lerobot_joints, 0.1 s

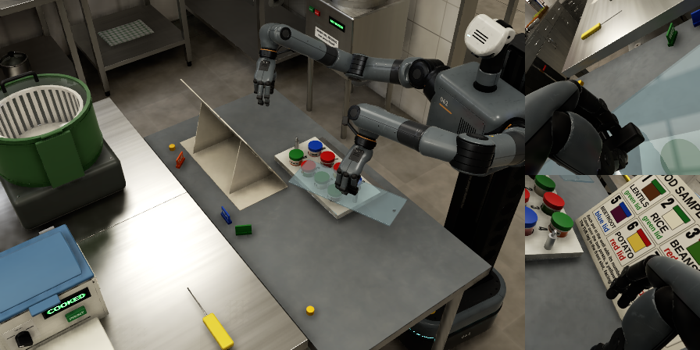R joints 21 65 19 83 87 -100 -44, 523 -529 139, 0 0 -100, 70 71 0, 57, tips 17 9 124, 27 83 124, 6 83 125, -13 40 66. L joints 110 41 -90 100 -102 90 -70, 507 -14 129, 1 0 -100, -87 -49 0, 14, tips 17 -32 123, 25 -63 125, 6 -63 124, -14 -43 56. Torso joints 581. Base. Camera 1240 1019 1349, -29 -67 -68, -90 43 -3
{"right_j1.pos": 21.3, "right_j2.pos": 64.7, "right_j3.pos": 19.3, "right_j4.pos": 83.1, "right_j5.pos": 87.0, "right_j6.pos": -99.8, "right_j7.pos": -44.2, "right_grip.pos": 60, "right_thumb_x.pos": 16.6, "right_thumb_y.pos": 9.5, "right_thumb_z.pos": 123.7, "right_index_x.pos": 26.9, "right_index_y.pos": 83.3, "right_index_z.pos": 124.4, "right_middle_x.pos": 5.6, "right_middle_y.pos": 83.2, "right_middle_z.pos": 124.9, "right_ring_x.pos": -13.1, "right_ring_y.pos": 40.4, "right_ring_z.pos": 66.4, "left_j1.pos": 109.6, "left_j2.pos": 41.4, "left_j3.pos": -89.8, "left_j4.pos": 99.6, "left_j5.pos": -102.5, "left_j6.pos": 89.7, "left_j7.pos": -70.3, "left_grip.pos": 15, "left_thumb_x.pos": 17.0, "left_thumb_y.pos": -32.1, "left_thumb_z.pos": 123.1, "left_index_x.pos": 24.9, "left_index_y.pos": -62.7, "left_index_z.pos": 124.5, "left_middle_x.pos": 5.6, "left_middle_y.pos": -62.6, "left_middle_z.pos": 123.9, "left_ring_x.pos": -13.6, "left_ring_y.pos": -42.9, "left_ring_z.pos": 56.5, "t1.pos": 580.6, "forward.pos": 0.0, "left.pos": 0.0, "turn_left.pos": 0.0}

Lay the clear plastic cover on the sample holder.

{"right_j1.pos": 21.2, "right_j2.pos": 64.7, "right_j3.pos": 19.4, "right_j4.pos": 83.2, "right_j5.pos": 87.1, "right_j6.pos": -99.8, "right_j7.pos": -44.2, "right_grip.pos": 60, "right_thumb_x.pos": 16.7, "right_thumb_y.pos": 9.0, "right_thumb_z.pos": 123.6, "right_index_x.pos": 27.3, "right_index_y.pos": 82.9, "right_index_z.pos": 124.4, "right_middle_x.pos": 5.6, "right_middle_y.pos": 83.3, "right_middle_z.pos": 124.9, "right_ring_x.pos": -13.2, "right_ring_y.pos": 40.4, "right_ring_z.pos": 66.5, "left_j1.pos": 110.1, "left_j2.pos": 37.9, "left_j3.pos": -88.4, "left_j4.pos": 98.2, "left_j5.pos": -103.2, "left_j6.pos": 87.3, "left_j7.pos": -74.6, "left_grip.pos": 0, "left_thumb_x.pos": 20.1, "left_thumb_y.pos": -56.2, "left_thumb_z.pos": 114.1, "left_index_x.pos": 23.9, "left_index_y.pos": -48.8, "left_index_z.pos": 119.6, "left_middle_x.pos": 5.6, "left_middle_y.pos": -50.9, "left_middle_z.pos": 119.0, "left_ring_x.pos": -13.5, "left_ring_y.pos": -42.9, "left_ring_z.pos": 56.5, "t1.pos": 580.6, "forward.pos": -0.1, "left.pos": 0.0, "turn_left.pos": 0.0}
